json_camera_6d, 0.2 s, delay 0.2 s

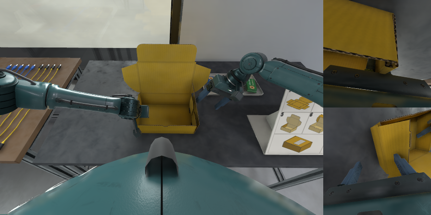R 190 -18 586, -43 56 71, -90 -28 -32, 85. L -106 29 665, 0 13 99, -100 -1 0, 9. Base. Head 0 52. Camera 564, 0 -62 -78
{"right": {"position": [0.190, -0.018, 0.586], "rotation": [-0.017, 0.784, -0.621, -0.905, -0.276, -0.324], "gripper": 0.085}, "left": {"position": [-0.106, 0.029, 0.665], "rotation": [-0.013, 0.991, -0.132, -1.000, -0.013, 0.004], "gripper": 0.009}, "base": [0.000, 0.000, 0.000], "head": [0.001, 0.900]}

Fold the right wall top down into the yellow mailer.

{"right": {"position": [0.151, -0.006, 0.603], "rotation": [-0.018, 0.783, -0.621, -0.906, -0.276, -0.322], "gripper": 0.085}, "left": {"position": [-0.106, 0.032, 0.671], "rotation": [-0.009, 0.994, -0.111, -1.000, -0.009, 0.000], "gripper": 0.000}, "base": [0.000, 0.000, 0.000], "head": [0.003, 0.898]}
